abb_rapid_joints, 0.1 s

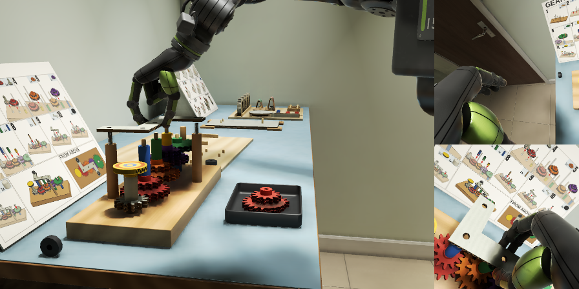R joints 106 62 -120 119 50 -75 100, 476 -319 982, 0 0 -100, 84 -55 0, 27, tips 14 27 124, 23 69 125, 6 69 125, -10 43 56, -22 41 51. L joints 108 6 -63 95 71 -116 81, 424 -45 1273, 0 0 -100, -100 0 0, 96, tips 15 12 123, 21 -106 124, 4 -106 125, -13 -107 122, -28 -104 102. Torso joints 472. Base. Camera 665 493 1108, -35 -91 -20, -93 36 0
T_ROB_R: MoveAbsJ [106.2,61.8,-120.2,118.9,50.4,-75.1,99.8], vmax, fine, tool0;
T_ROB_R: g_MoveTo 26.8;
T_ROB_R: Set_thumb [14.2,27.3,123.7];
T_ROB_R: Set_index [23.3,68.8,125.2];
T_ROB_R: Set_middle [5.8,69.2,124.6];
T_ROB_R: Set_ring [-9.8,43.0,55.5];
T_ROB_R: Set_little [-22.2,41.5,50.8];
T_ROB_L: MoveAbsJ [107.6,5.5,-62.6,95.2,71.0,-115.7,80.6], vmax, fine, tool0;
T_ROB_L: g_MoveTo 96.0;
T_ROB_L: Set_thumb [15.0,12.0,123.1];
T_ROB_L: Set_index [21.1,-105.6,124.2];
T_ROB_L: Set_middle [4.0,-106.2,125.3];
T_ROB_L: Set_ring [-12.6,-106.9,121.5];
T_ROB_L: Set_little [-28.1,-104.4,102.2];
Set_torso [472.2];
Set_base [0.0,0.0,0.0];

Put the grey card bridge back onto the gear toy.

T_ROB_R: MoveAbsJ [105.6,61.7,-120.3,118.8,49.8,-74.9,100.3], vmax, fine, tool0;
T_ROB_R: g_MoveTo 11.9;
T_ROB_R: Set_thumb [15.2,44.3,118.7];
T_ROB_R: Set_index [22.3,59.0,122.2];
T_ROB_R: Set_middle [5.5,60.1,121.7];
T_ROB_R: Set_ring [-9.9,42.3,56.1];
T_ROB_R: Set_little [-21.6,41.5,51.4];
